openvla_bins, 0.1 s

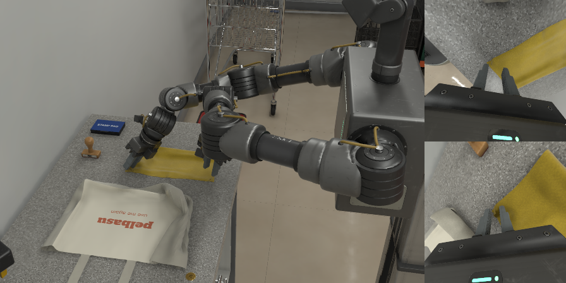R -272 76 1741, -55 67 50, 55 -15 82, 19. L -5 86 1672, -14 71 69, -64 -59 48, 30. Camera 1969, -1 -83 -56

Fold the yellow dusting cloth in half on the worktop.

128 125 127 128 128 128 52 128 128 128 128 128 128 70
